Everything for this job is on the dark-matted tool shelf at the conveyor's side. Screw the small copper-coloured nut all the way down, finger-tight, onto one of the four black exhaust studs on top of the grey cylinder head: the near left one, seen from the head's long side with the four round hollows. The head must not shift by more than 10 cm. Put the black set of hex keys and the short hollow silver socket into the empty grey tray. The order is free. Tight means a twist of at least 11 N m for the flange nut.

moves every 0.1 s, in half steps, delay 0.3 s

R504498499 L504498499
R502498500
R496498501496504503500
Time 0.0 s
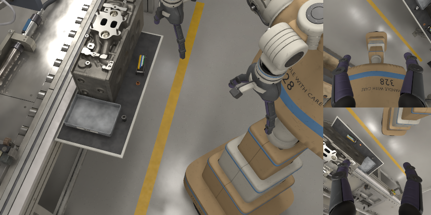C563 R511696409500600500551500414126t500426646i500574647e544620454 L560682344500600500449500586126t500575646i500426647e614618321

R488500502493508505500
R477506505487512508500
R465510507484518512500
R453512509478524515500
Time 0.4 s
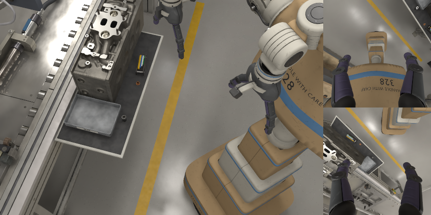C563 R510696409499600498549499413126t500426646i500574647e544620454 L560682344500600500449500586126t500575646i500426647e614618321

R445514510472530516500
R439518511466538517500
R433520509460544516500
R431522510456548516500
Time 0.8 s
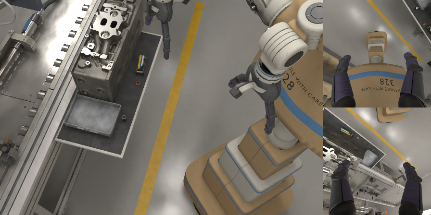C563 R498699410487598483533488407126t500426646i500574647e542628466 L560682344500600500449500586126t500575646i500426647e614618321

R425526511452554515500
R427528510447560511500
R430530508441564508500
R437532509438566505500
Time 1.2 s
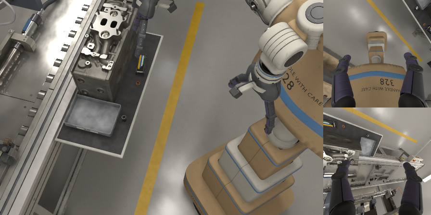C563 R484704412470588463507464407126t500426646i500574647e540640478 L560682344500600500449500586126t500575646i500426647e614618321

R441534508436568501500
R449538507435570495500e513636518
R460542506434570491500e514638502
R470546502434568487500e518642487
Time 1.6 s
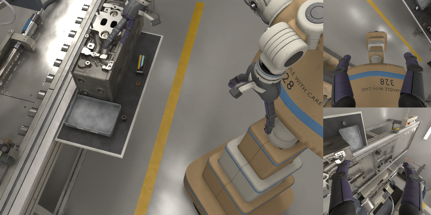C563 R466711414443564449466425444126t500426646i500574647e540673492 L560682344500600500449500586126t500575646i500426647e614618321

R480550501433568483500e522638473
R491552495435564481500e525628460
R503554490438560478500e526618452
R510550486444554477500e525602446
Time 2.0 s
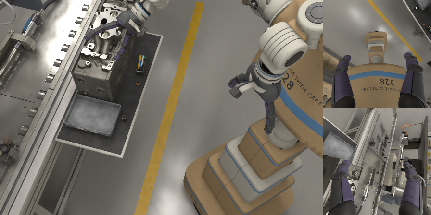C563 R457721415423547456445417507126t500426646i500574647e544701490 L560682344500600500449500586126t500575646i500426647e614618321

R518548483450550477500e524588442
R522544481457544478500e522574442
R525538478463538479500e521562445
R525532478469532482500e517548451
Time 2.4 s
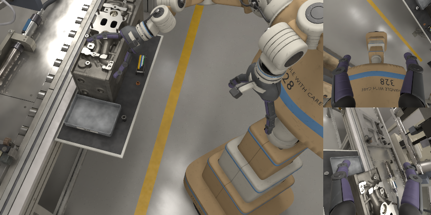C563 R457733414416545470447442562126t500426646i500574647e549723479 L560682344500600500449500586126t500575646i500426647e614618321

R522524481476524485500
R518516485482516488500
R515508490489512491500
R507502495495506497500
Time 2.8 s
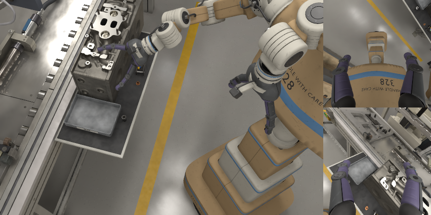C563 R462741410416550479458466584126t500426646i500574647e553734468 L560682344500600500449500586126t500575646i500426647e614618321

hold
hold
hold
R504496499
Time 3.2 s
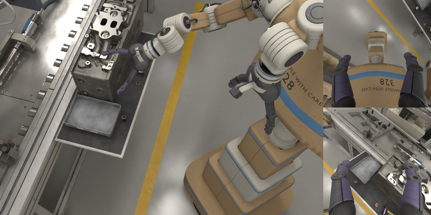C563 R463743409417553480462473588126t500426646i500574647e554736465 L560682344500600500449500586126t500575646i500426647e614618321

hold
R506494499
R508492499
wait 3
R516514484497508494500t500508500i500492500
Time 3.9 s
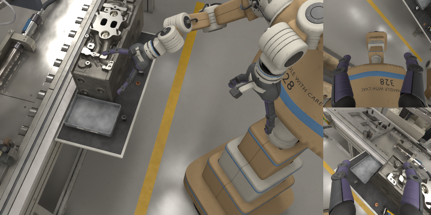C563 R463742409417552480462472588126t500426646i500574647e554736465 L560682344500600500449500586126t500575646i500426647e614618321

R531536465492518487500t500512500i500488500
R540556454489528481500t500511500i500489500
R540572456491534477500t500509499i500490499
R533584465490536475500t500507500i500489500
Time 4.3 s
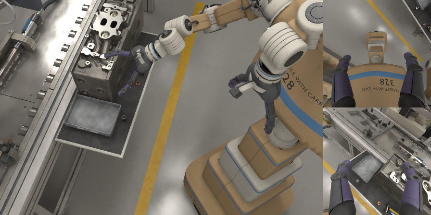C563 R466746405419556484466477591118t500433647i500567647e553735465 L560682344500600500449500586126t500575646i500426647e614618321

R528590468488534475500t500505500i500489500
R518596473488534473500t500505500i500488500 L506498499
R508596483488534473500t500506500i500489500
R499600490488534473500t500508500i500489500
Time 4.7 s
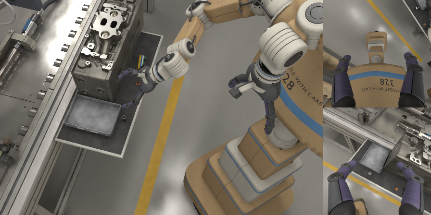C563 R472765398427569499488489599095t500443646i500554647e541730461 L560682344500600500449500586126t500575646i500426647e614618321

R491604495488534475500t500508500i500488500
R490598499489528479500t500508500i500488500
R492586501492522483500t500508500i500488500
R496570501495514491500t500508500i500495500
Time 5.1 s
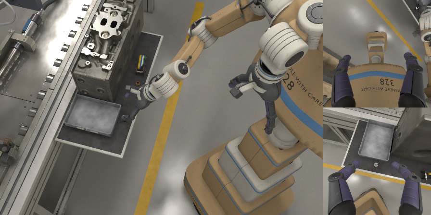C563 R472787396443582510513497599073t500451646i500541647e546739445 L560682344500600500449500586126t500575646i500426647e614618321

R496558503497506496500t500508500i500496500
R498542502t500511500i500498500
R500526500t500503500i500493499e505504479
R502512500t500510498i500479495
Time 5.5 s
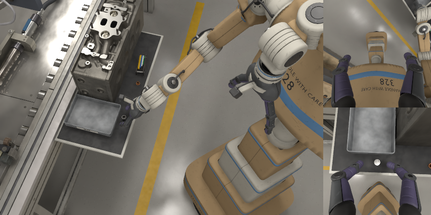C563 R470804397452587513525500597054t500461646i500531647e547741436 L560682344500600500449500586126t500575646i500426647e614618321

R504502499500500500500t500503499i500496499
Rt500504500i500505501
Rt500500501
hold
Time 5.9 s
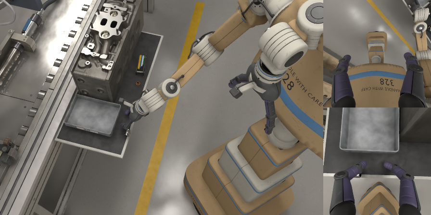C563 R470808397452587512525500597031t500470645i500518644e548741433 L560682344500600500449500586126t500575646i500426647e614618321

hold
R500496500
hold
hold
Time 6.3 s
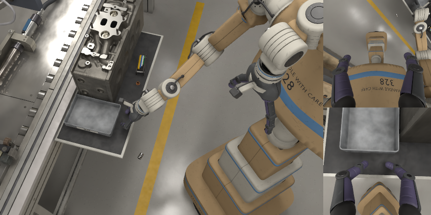C563 R470808397452587513525500597042t500470646i500529647e548741433 L560682344500600500449500586126t500575646i500426647e614618321

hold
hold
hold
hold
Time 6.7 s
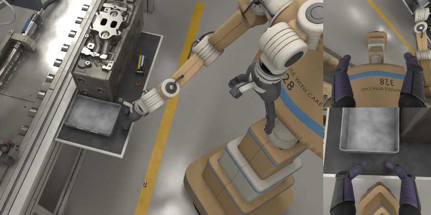C563 R469808397452587512525500597042t500470646i500529647e548741433 L560682344500600500449500586126t500575646i500426647e614618321

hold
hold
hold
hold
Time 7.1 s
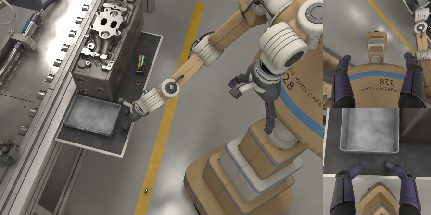C563 R469808397452587512525500597042t500470646i500529647e548741433 L560682344500600500449500586126t500575646i500426647e614618321

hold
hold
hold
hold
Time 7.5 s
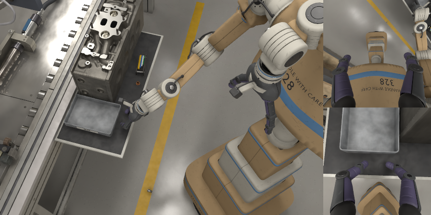C563 R469808397452587513525500597042t500470646i500529647e548741433 L560682344500600500449500586126t500575646i500426647e614618321

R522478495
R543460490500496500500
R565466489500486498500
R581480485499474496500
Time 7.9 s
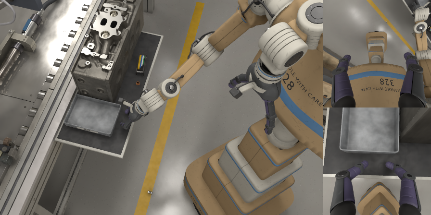C563 R470808397452587513525500597042t500470646i500529647e548741433 L560682344500600500449500586126t500575646i500426647e614618321

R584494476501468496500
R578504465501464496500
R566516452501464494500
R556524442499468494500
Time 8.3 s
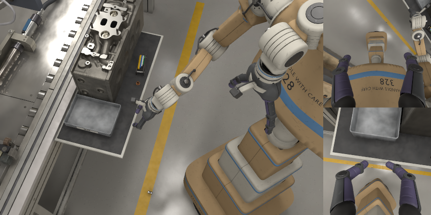C563 R486802392452588504508500600042t500470646i500529647e556744443 L560682344500600500449500586126t500575646i500426647e614618321

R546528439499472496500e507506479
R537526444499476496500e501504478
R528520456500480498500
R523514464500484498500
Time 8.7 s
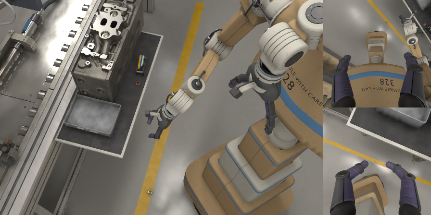C563 R498808380456589493484499599042t500470646i500529647e559746442 L560682344500600500449500586126t500575646i500426647e614618321

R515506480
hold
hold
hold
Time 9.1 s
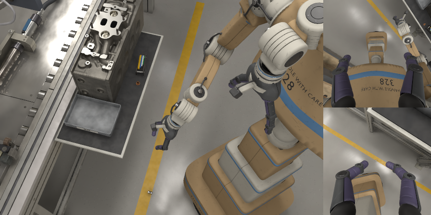C563 R502812372458590489473499596042t500470646i500529647e559746438 L560682344500600500449500586126t500575646i500426647e614618321

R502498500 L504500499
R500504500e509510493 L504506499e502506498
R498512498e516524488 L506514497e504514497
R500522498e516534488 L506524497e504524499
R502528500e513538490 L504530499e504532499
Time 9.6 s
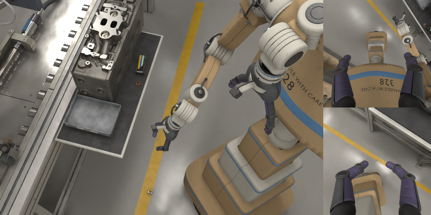C563 R502812373458590489473500596042t500470646i500529647e560747437 L560682344500600500449500586126t500575646i500426647e614618321

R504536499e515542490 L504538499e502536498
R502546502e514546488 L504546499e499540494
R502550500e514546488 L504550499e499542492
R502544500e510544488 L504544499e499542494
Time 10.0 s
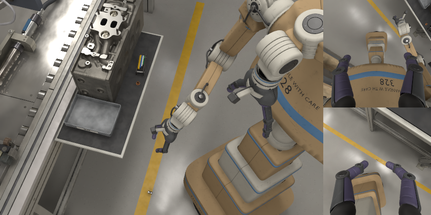C563 R502819372458590488473500596042t500470646i500529647e564755435 L560690344500600500449500586126t500575646i500426647e615624321

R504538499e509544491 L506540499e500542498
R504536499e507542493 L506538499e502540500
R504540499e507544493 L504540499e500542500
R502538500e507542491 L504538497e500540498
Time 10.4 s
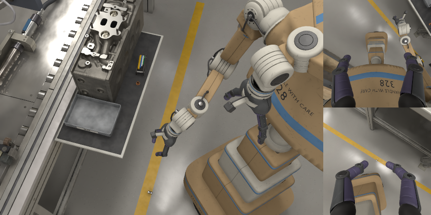C563 R502830372458590489473500596042t500470646i500529647e566765433 L560700344500600500448500586126t500575646i500426647e616633319

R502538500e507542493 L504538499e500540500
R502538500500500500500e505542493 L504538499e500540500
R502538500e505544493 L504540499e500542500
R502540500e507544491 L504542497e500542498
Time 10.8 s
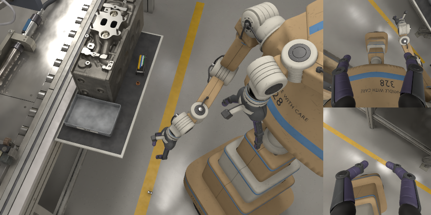C563 R502839372458590489473500596042t500470646i500529647e568774431 L560709344500600500449500586126t500575646i500426647e616642319

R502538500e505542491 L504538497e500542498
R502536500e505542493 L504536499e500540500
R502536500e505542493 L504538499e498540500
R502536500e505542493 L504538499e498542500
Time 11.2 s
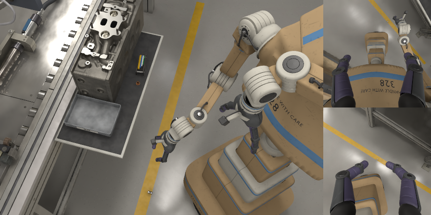C563 R502848373458590488473500596042t500470646i500529647e570784430 L560718344500600500449500586126t500575646i500426647e616650319

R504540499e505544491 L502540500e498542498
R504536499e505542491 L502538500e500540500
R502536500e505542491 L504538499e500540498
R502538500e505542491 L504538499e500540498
